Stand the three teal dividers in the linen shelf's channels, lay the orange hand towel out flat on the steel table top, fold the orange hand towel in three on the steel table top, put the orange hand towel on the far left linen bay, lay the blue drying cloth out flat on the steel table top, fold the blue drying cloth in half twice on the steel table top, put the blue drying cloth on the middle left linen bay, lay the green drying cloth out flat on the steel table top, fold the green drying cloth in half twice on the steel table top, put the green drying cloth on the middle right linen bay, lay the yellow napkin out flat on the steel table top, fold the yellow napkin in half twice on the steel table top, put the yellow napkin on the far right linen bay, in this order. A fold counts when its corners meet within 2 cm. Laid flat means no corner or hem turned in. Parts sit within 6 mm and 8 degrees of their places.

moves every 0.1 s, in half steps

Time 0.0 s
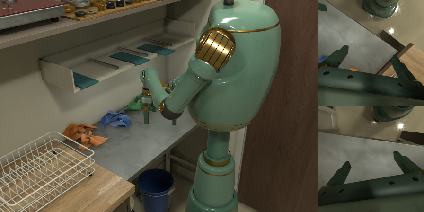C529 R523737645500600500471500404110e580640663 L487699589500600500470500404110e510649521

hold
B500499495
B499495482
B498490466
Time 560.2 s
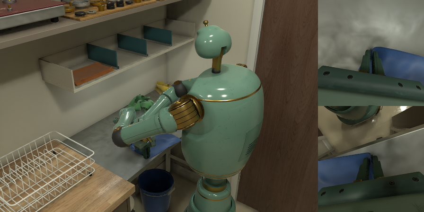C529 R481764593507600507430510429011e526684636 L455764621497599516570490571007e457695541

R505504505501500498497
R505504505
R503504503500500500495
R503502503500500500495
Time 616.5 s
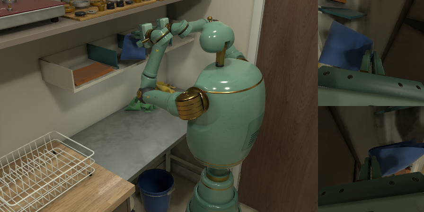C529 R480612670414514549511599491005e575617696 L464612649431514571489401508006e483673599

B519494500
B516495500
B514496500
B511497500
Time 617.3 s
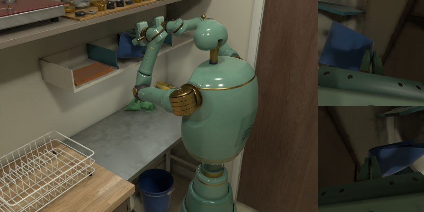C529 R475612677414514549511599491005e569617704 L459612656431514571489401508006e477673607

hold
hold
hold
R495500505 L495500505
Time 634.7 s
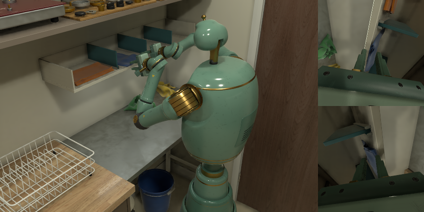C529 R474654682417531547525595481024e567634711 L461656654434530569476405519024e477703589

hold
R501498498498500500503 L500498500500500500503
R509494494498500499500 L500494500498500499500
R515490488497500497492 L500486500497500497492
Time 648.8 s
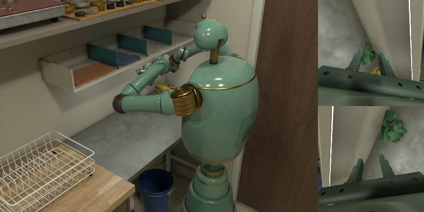C529 R496684695435565539575564518040e588647719 L470684659447565554499436577040e455676580

R520546528523482486500 L511548520480518520500
R518548529523482486500 L511546520480518520500
R516548529523480486500 L511546520482520519500
R516548529525480485500 L509548520482520519500
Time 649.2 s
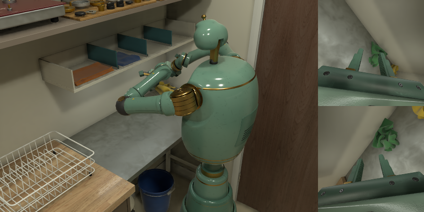C529 R500695701436565541577550540040e594653720 L472695664444565551519450584040e458680583

R518550530525482485500 L508550523481518521500
R516550529523482486500e521514501 L508550523481518521500e519524516
R516552529523482486500 L510552522482518519500e520526513
R514556530521484486500 L512556524482518517500
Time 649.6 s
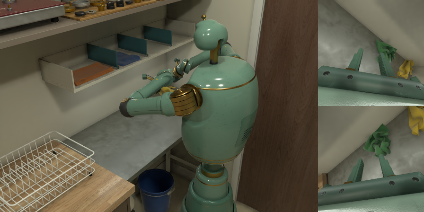C529 R503706708437564544574533558040e599657720 L474706669441564550538467587040e462684586

R511556528520484489500 L510556524484516517500
R511558528520484489500 L508558525486516516500
R512560530520484489500 L507562527486516516500
R509562529520486489500 L508564531484516517500
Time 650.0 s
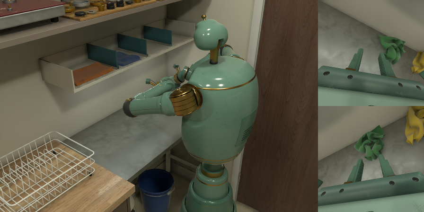C529 R505719714437563546569516571040e601662720 L476719675439563549551484584040e465686590

R509560529518486489500 L506560530485514514500
R509554527516488490500 L503552526489514513500
R507542519513490493500 L503542520490512511500
R505530511509492496500 L503530514493508506500
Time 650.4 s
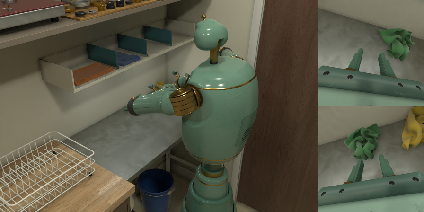C529 R507731720438562548562502578040e601666720 L476731681437561548560498580040e470687595

R503514505 L502516508
hold
L502498500500500500500
L500498498
R500500500
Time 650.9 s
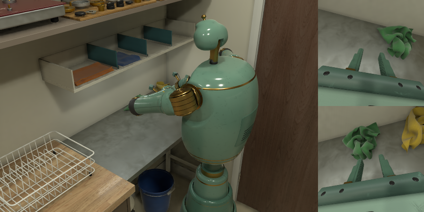C529 R507733721437561548561500579040e601667719 L477733682438561548561500579040e471687596

hold
R499500502498502500500 L500498502
R498500507494504501500 L501498504500502500500
R496500516487506505500 L500496508500504500500
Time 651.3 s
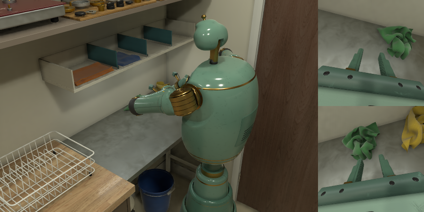C529 R507733722438562548562502578040e601667719 L477733682438561549562500579040e471687596

R493502522482508509500 L497496511500506500500
R490502527478510510500 L498496515500506500500
R487504530474510511500 L498494517500506500500
R486504535472512511503 L499494519500508500500
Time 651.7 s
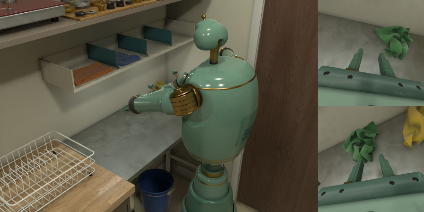C529 R505734728437565542567519572040e603666719 L476732686440561551565500576040e471685597

R489504536472512511500 L497494519500508500500
R488504534472512511500 L497494519500508500500
R488504532472512511496 L496494517500508500500
R488504532472512511495 L496496517502508500500
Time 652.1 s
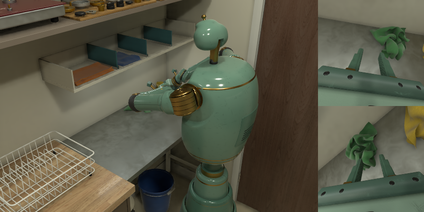C529 R502735735434568533571539559039e602665720 L475731690443562555570501572040e471683598

R490504534472512511500e488488503 L496496517502510500500
R488504534474512511500 L496496517500510500500
R486502533474512511500 L496494517500508500500
R485504531472512511500 L497494519500508500500
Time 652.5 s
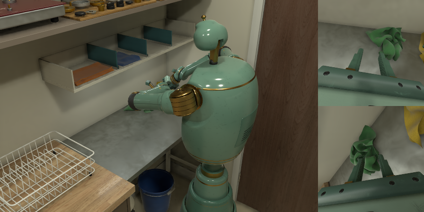C529 R499737743431568525571556542038e598663720 L474731694447561559574500567040e471681599

R487506530472510511500 L499496519500508500500
R487508522474508511500 L500496515500506500500
R488504519482508509500 L499496511500506500500
R492494527487510507500e447458493 L498496509
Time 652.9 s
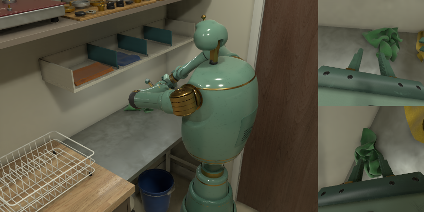C529 R496738748427567517569568526038e588656720 L474730698450562561578500563040e471680600

R494494524489508507500e466480494 L498496507500504500500
R495502522483508506503e476502496 L499498511500506500500
R492508527477510508500e476514496 L498498515500506502500
R487502530473510509495e474518494 L498496517500508500500
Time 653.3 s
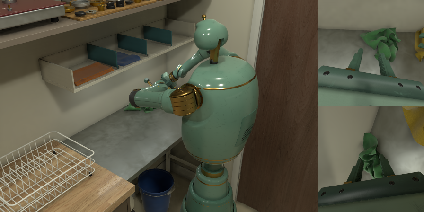C529 R494738754425564514566574512041e581654719 L473730700452561563580501560040e472679601

R489502528475510508500e474524496 L500496515500508500500
R489500523479510507500e478522495 L501494512502506500500
R492502518485508506500 L502498510
R495498512491504504500 L500498506500502500500
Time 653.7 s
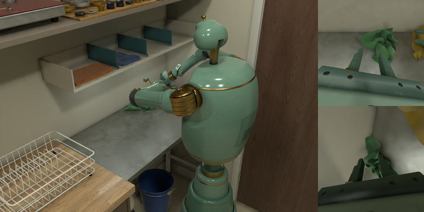C529 R491739760422562508562578495036e576659717 L473729703455561565582500557040e472678602

R497500505497502503500
R500498500
hold
hold
